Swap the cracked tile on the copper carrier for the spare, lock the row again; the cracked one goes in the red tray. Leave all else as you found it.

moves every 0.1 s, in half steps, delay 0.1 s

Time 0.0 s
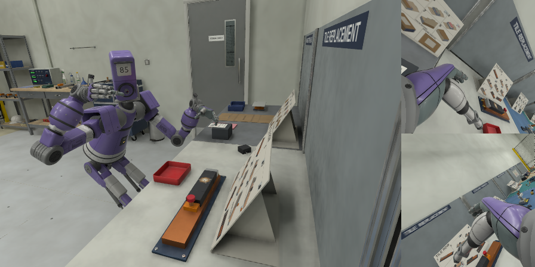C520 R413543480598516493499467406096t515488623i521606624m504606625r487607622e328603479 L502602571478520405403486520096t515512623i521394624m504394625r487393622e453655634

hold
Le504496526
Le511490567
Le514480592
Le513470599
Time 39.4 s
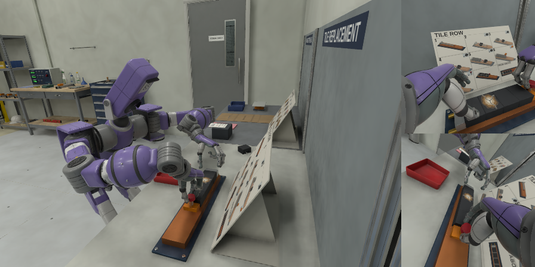C520 R484625418500600499558501581028t517525624i524566625m507569625r490542556e403593407 L503621465500585447408521534068t515495624i524412626m506412625r490460566e504596571

R498500501500604500500
R499498503502600499500i500501500r500499504e447466486
R501498502501600497500i499502500r500499505
R501500502501600497500r500499506
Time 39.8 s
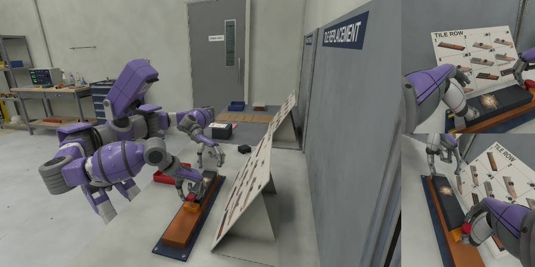C520 R484625418499600499597501524031t516523624i524569625m507571625r490541557e389588402 L503621465500585447408521534068t515495624i524412626m506412625r490460566e504596571

R501500502502602499500t499500500r500499506
R501500502500608500500e541458523
R503500501500614500500
R503498501498614501500
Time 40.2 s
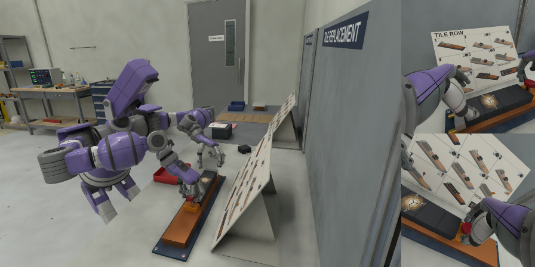C520 R484625418500600501582500442032t515523624i523570625m507571625r490540565e395579406 L503621465500585447408521534068t515495624i524412626m506412625r490460566e504596571

R503500501498614501500e588480551
R503500501499614503500r500500501
R501500502501614502500e587482569
R499502503501614502500e582472579
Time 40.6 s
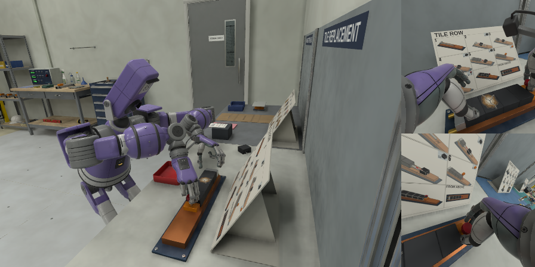C520 R484625418501600500522500402033t515523624i523570625m507571625r490540566e408576414 L503621465500585447408521534068t515495624i524412626m506412625r490460566e504597570

R501498502499598503500t500506500i500496500m500495500e568478575
R501498502499566503500e547490554
Rt500505500i500496500m499500500
R499500503500492500500t501505499i500499500m499497499
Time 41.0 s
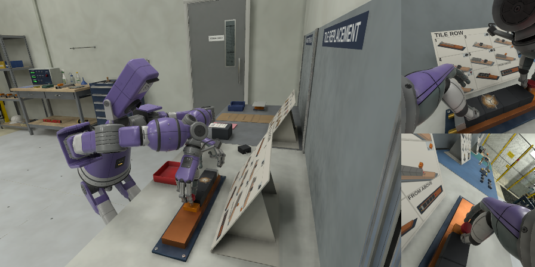C520 R484625418500600500453500411025t515528625i524568625m507568626r490540566e423572428 L503621465500585447408521534068t515495624i524412626m506412625r490460566e504596570

R500500500500454500500t503524491i499489497m499488495r500501498e469480476
R500500500500418500500t504535484i498482494m500482492r500500497
R498500501500394500500t503532485m500484493
R499498498502386499500t504535483i497481493m500482492r500500497
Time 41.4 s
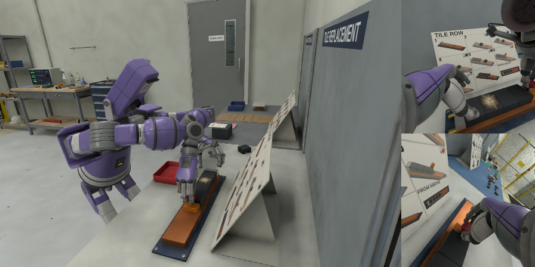C520 R484625419500600500483500401021t516531624i524567625m506567625r490540564e417569423 L503621465500585447408521534068t515495624i524412626m506412625r490460566e504596571

R499498498502386499500t504537481i497480492m499480491r500500497
R499498498502386499500t504539480i497479492r500500497e409518441
R500498500500388500500t504536482i497482493m499482492r500501497
R502498499500388500500t503532485i497484494m500484493r500501497
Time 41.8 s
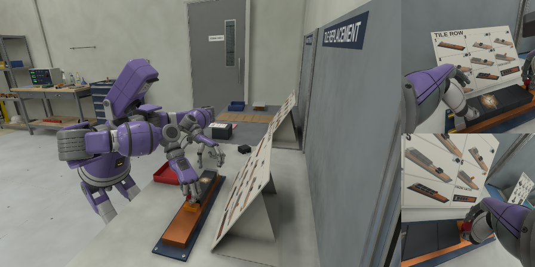C520 R484625419499600500569501428020t515531624i524566625m505567624r490540560e394572407 L503621465500585447408521534068t515495624i524412626m506412625r490460566e504597571

R502498499502396499500t503527489i498486496m501486495r500501497e446536469
R502498499502400499500t503526489i498487496m501487495
R502498499502402499500t503525490i498488496m500488495r500501498
R503498501501404497500t502524491i498489497m500488496
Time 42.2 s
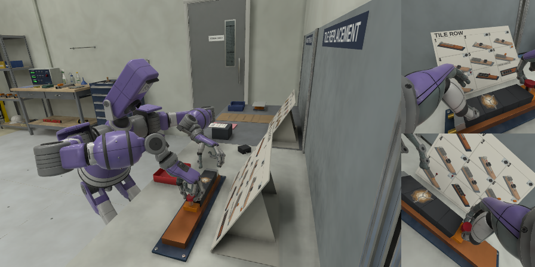C520 R483625418499600499600501496021t515530624i524566625m506567625r490542557e387581402 L503621465500585447408521534068t515495624i524412626m506412625r490460566e504596571

R503498501501406497500m500489496r500501499e529562499
R503498501500402500500t502526490i498488497m500488496
R503500501501394502500t502525491i498489497m500489496r500501500
R503500503503406501500t501512496i499495498m500495498
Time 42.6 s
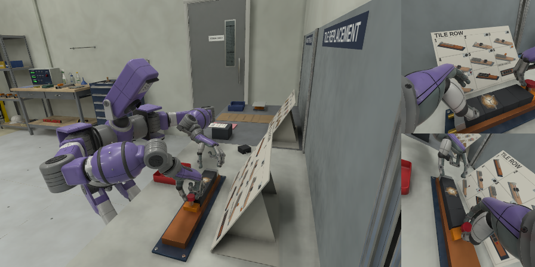C520 R484625418500600499584500554021t515530624i524566625m506566625r490543556e393589403 L503621465500585447408521534068t515495624i524412626m506412625r490460566e504596571

R503498503503434501500t499500500i500500499m500501500r500499500
R501498504501466502500t499499500i500501500r500499500
Rt499499500i500502500m500502500
Rt499500499i500502500m500503500
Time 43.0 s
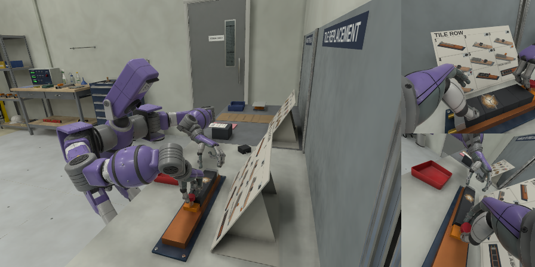C520 R484625418501600501548499588025t516527624i524567624m506567625r490542556e406592409 L503621465500585447408521534068t515495624i524412626m506412625r490460566e504596571

Rt499499499i500503500m500504500
Rt499499499i500501500m500502500
Rt499499500
R500502500500502500500i500499500m500499500
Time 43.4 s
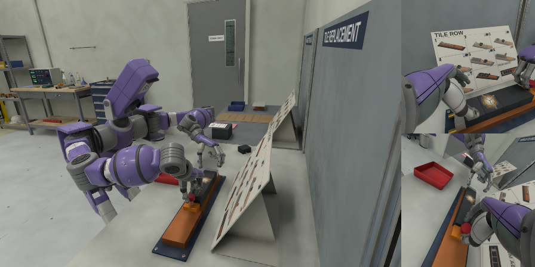C520 R484625418500600500547500588031t515524624i524569625m506570625r490542556e406592409 L503621465500585447408521534068t515495624i524412626m506412625r490460566e504596571

R500502500500516500500
R498502501500536500500
R497500499498568501500e437492468
R497500499498596501500r500500501
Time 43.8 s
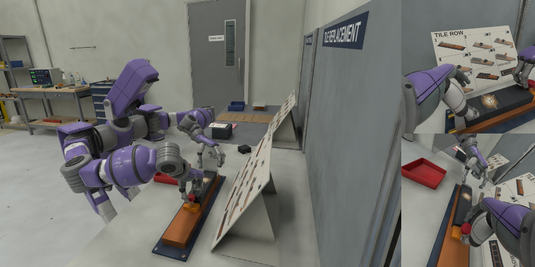C520 R484625418499600499570501572030t515524624i524569625m506570625r490542556e399591405 L503621465500585447408521534068t515495624i524412626m506412625r490460566e504596571

R499498503499604498500t500499500i500501500m500501500r500499505
R499498503501600497500r501498506e450460487
R501498502501598497500i500502501r500498506
R501498502501598497500r500499505
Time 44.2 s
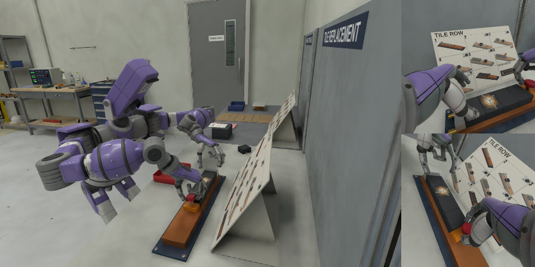C520 R484625418499600499600501505032t515523624i524570625m506570625r490540562e387584402 L503621465500585447408521534068t515495624i524412626m506412625r490460566e504596571

R501500502500602500500r500500504
R501500502500610500500e539458523
R503500501500614500500
R503498501500614500500e577466544
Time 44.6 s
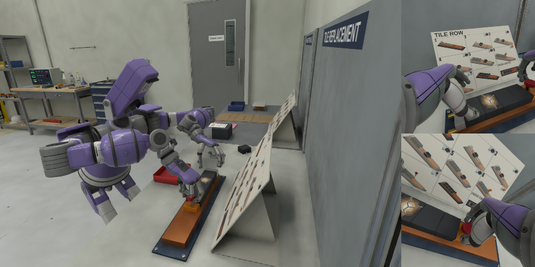C520 R484625418500600501581501441032t515523624i524571626m506570625r490540566e391578404 L503621465500585447408521534068t515495624i524412626m506412625r490460566e504596571

R503498501498612501500
R502500499498612501500
R501502502501614502500e590502563
R501502502501614502500e585494574
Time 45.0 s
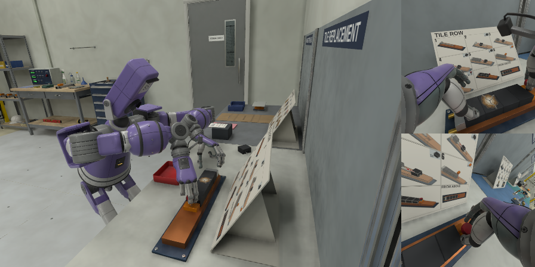C520 R484625418501600501502501400032t515523624i524571626m506570625r490540566e412574418 L503621465500585447408521534068t515495624i524412626m506412625r490460566e504596570

R499500504499598503500t500504501i500494500m500496501e571490572
R499498504499566503500e547490554
Rt500504500i500494500m500495500
R500500500501492502500t500505499i499496499
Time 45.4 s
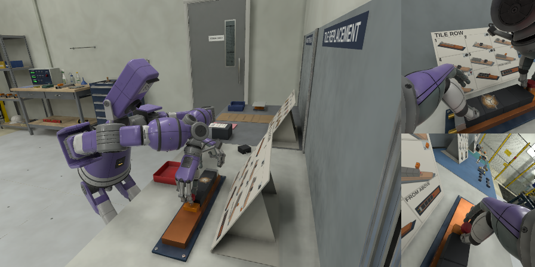C520 R484625418500600500453500412026t515527625i524567626m506568626r490540566e423572428 L503621465500585447408521534068t515495624i524412626m506412625r490460566e504596570

R501500502503454501500t502517495i498490497m500491496r500500498e469482476
R499500503502418499500t503528490i498485495m500486494r500500497
R499500503500396500500t503531487i498482494m499484493r500500497
R498498501500386500500t503531487m499484493r500500497
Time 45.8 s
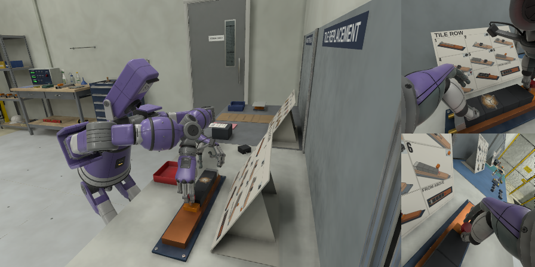C520 R484625418500600500493500400022t516530624i524566626m506567625r490540563e417569423 L503621465500585447408521534068t515495624i524412626m506412625r490460566e504596571

R500498500502388499500t503530488r500500497
R500498500502388499500t503527489i497484494m500485494r500500497e414520442
R500498500502388499500t502524490i498486495m500487494r500501497
R500498500500390500500t502521492i498488496m500489495r500501497e433532461
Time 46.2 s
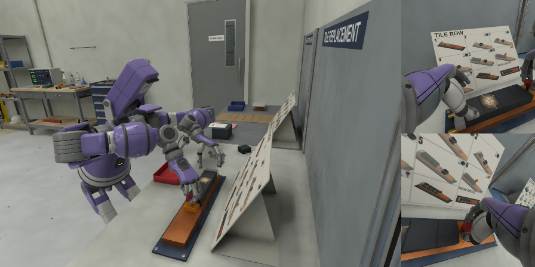C520 R484625418499600500570500428021t515530624i524565625m505566625r490540560e399571410 L503621465500585447408521534068t515495624i524412626m506412625r490460566e504596571

R500498500500396500500t502519494i498489497m501490496
R500498500502398499500m501491497r500501498
R500498500502404499500
R500498500499406498500i499490497r500501499
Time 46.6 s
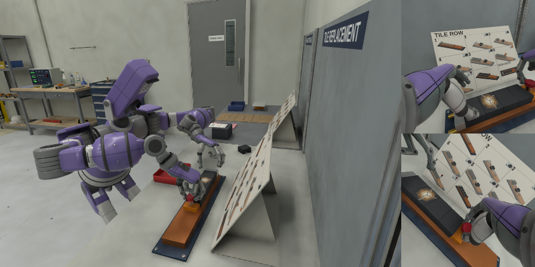C520 R484625418499600500600501503022t514528624i524565625m506566625r490542556e387581402 L503621465500585447408521534068t515495624i524412626m506412625r490460566e504596571

R500498500499404498500e534560500
R502498499500400500500
R502498499501394502500t502519494i498491497r500501500
R501498502500408500500t501509498i499496499m500496499
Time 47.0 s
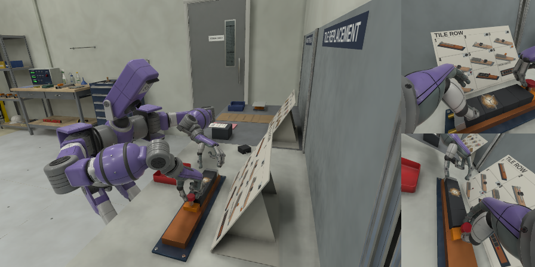C520 R484625418500600500579500561022t515528624i524565625m507566625r490543556e393590403 L503621465500585447408521534068t515495624i524412626m506412625r490460566e504597571

R501498502500434500500t499500500i500499500m500501500r500499500
R501498502500474500500t499499500i500501500r500499500
R499500503498508501500t499499500i500502500m500502500
R498502501499550503500t499499499i500503500m500503500e452492476
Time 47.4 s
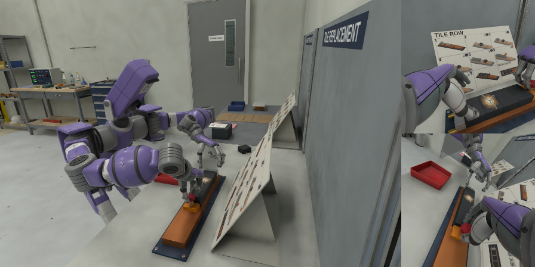C520 R484625418501600500554499584027t515525625i524566625m507567625r490542556e404592408 L503621465500585447408521534068t515495624i524412626m506412625r490460566e504596570

R500502500499586503500t499498499i500504500m500504500
R498500501498602501500
R498500501500604500500t500498500i500502500r500500501
R499500503502600499500r500499504e462460491
